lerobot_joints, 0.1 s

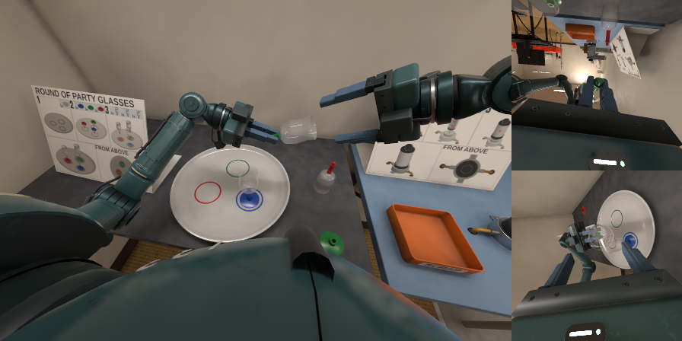R joints 88 60 -73 122 106 -46 66, 430 -69 308, 27 80 -54, 5 -57 -82, 88. L joints 35 31 -24 103 103 -71 122, 462 54 224, 4 -96 -28, 99 0 15, 12. Torso joints 377. Base. Camera 105 18 501, 64 15 -76, 23 -97 0
{"right_j1.pos": 87.6, "right_j2.pos": 59.5, "right_j3.pos": -73.3, "right_j4.pos": 122.0, "right_j5.pos": 106.5, "right_j6.pos": -46.3, "right_j7.pos": 65.7, "right_grip.pos": 80, "left_j1.pos": 35.3, "left_j2.pos": 31.3, "left_j3.pos": -24.1, "left_j4.pos": 103.3, "left_j5.pos": 103.2, "left_j6.pos": -70.7, "left_j7.pos": 122.3, "left_grip.pos": 11, "t1.pos": 376.6, "forward.pos": 0.0, "left.pos": 0.0, "turn_left.pos": 0.0}

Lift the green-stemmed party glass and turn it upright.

{"right_j1.pos": 87.6, "right_j2.pos": 59.5, "right_j3.pos": -73.3, "right_j4.pos": 122.0, "right_j5.pos": 106.4, "right_j6.pos": -46.3, "right_j7.pos": 65.7, "right_grip.pos": 80, "left_j1.pos": 31.5, "left_j2.pos": 31.0, "left_j3.pos": -23.0, "left_j4.pos": 106.9, "left_j5.pos": 103.3, "left_j6.pos": -66.2, "left_j7.pos": 128.3, "left_grip.pos": 0, "t1.pos": 376.5, "forward.pos": -0.1, "left.pos": 0.0, "turn_left.pos": 0.0}
